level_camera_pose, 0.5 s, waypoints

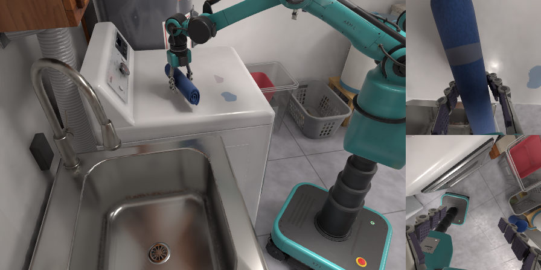R 434 433 1349, 0 100 0, 57 0 82, 116. L -99 607 1021, 0 100 0, 89 0 46, 54. Camera 1631, -1 65 76, 100 2 0
R609608587500600500557500582116 L475652505500600500589500546054

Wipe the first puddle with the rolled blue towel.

L495651509500600500595500530047
